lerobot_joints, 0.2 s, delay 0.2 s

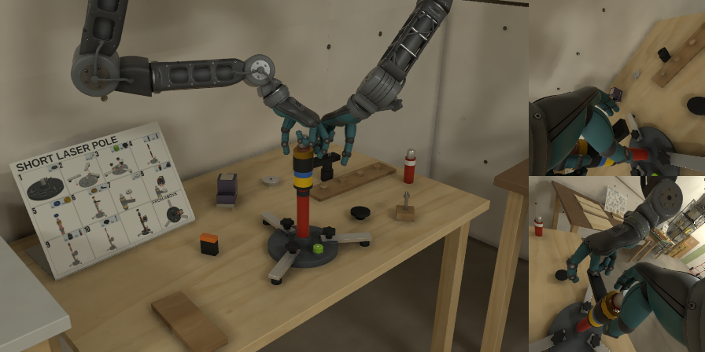R joints -21 18 -61 114 -28 -56 30, 169 70 277, 0 0 -100, 79 62 0, 66, tips 15 6 124, 24 88 125, 6 87 125, -10 41 66. L joints 60 45 -124 107 96 -52 -137, 173 163 241, -2 -31 -95, 100 -5 -1, 76, tips 15 -1 125, 24 -92 126, 6 -92 126, -10 -41 62. Torso joints 636. Base. Camera 1100 -794 805, -71 56 -42, 63 77 -2
{"right_j1.pos": -21.1, "right_j2.pos": 17.6, "right_j3.pos": -61.5, "right_j4.pos": 114.4, "right_j5.pos": -28.2, "right_j6.pos": -55.9, "right_j7.pos": 29.9, "right_grip.pos": 69, "right_thumb_x.pos": 14.7, "right_thumb_y.pos": 6.1, "right_thumb_z.pos": 124.4, "right_index_x.pos": 23.6, "right_index_y.pos": 87.6, "right_index_z.pos": 125.3, "right_middle_x.pos": 6.0, "right_middle_y.pos": 87.3, "right_middle_z.pos": 125.2, "right_ring_x.pos": -9.9, "right_ring_y.pos": 40.7, "right_ring_z.pos": 65.8, "left_j1.pos": 60.4, "left_j2.pos": 44.8, "left_j3.pos": -124.0, "left_j4.pos": 107.4, "left_j5.pos": 96.1, "left_j6.pos": -51.6, "left_j7.pos": -136.6, "left_grip.pos": 79, "left_thumb_x.pos": 14.8, "left_thumb_y.pos": -0.9, "left_thumb_z.pos": 124.6, "left_index_x.pos": 23.8, "left_index_y.pos": -91.8, "left_index_z.pos": 125.6, "left_middle_x.pos": 6.4, "left_middle_y.pos": -91.8, "left_middle_z.pos": 125.5, "left_ring_x.pos": -9.8, "left_ring_y.pos": -40.9, "left_ring_z.pos": 62.5, "t1.pos": 635.6, "forward.pos": 0.0, "left.pos": 0.0, "turn_left.pos": 0.0}

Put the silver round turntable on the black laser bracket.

{"right_j1.pos": -21.5, "right_j2.pos": 17.6, "right_j3.pos": -61.7, "right_j4.pos": 116.3, "right_j5.pos": -28.1, "right_j6.pos": -57.4, "right_j7.pos": 29.2, "right_grip.pos": 69, "right_thumb_x.pos": 14.7, "right_thumb_y.pos": 5.5, "right_thumb_z.pos": 124.4, "right_index_x.pos": 23.6, "right_index_y.pos": 88.1, "right_index_z.pos": 125.2, "right_middle_x.pos": 5.9, "right_middle_y.pos": 87.5, "right_middle_z.pos": 125.2, "right_ring_x.pos": -9.9, "right_ring_y.pos": 40.7, "right_ring_z.pos": 65.9, "left_j1.pos": 61.7, "left_j2.pos": 46.3, "left_j3.pos": -124.6, "left_j4.pos": 109.6, "left_j5.pos": 94.8, "left_j6.pos": -52.4, "left_j7.pos": -134.7, "left_grip.pos": 80, "left_thumb_x.pos": 14.5, "left_thumb_y.pos": -0.8, "left_thumb_z.pos": 124.6, "left_index_x.pos": 23.7, "left_index_y.pos": -92.8, "left_index_z.pos": 125.3, "left_middle_x.pos": 6.3, "left_middle_y.pos": -92.5, "left_middle_z.pos": 125.5, "left_ring_x.pos": -9.9, "left_ring_y.pos": -40.4, "left_ring_z.pos": 65.8, "t1.pos": 635.7, "forward.pos": 0.2, "left.pos": -0.1, "turn_left.pos": 0.0}
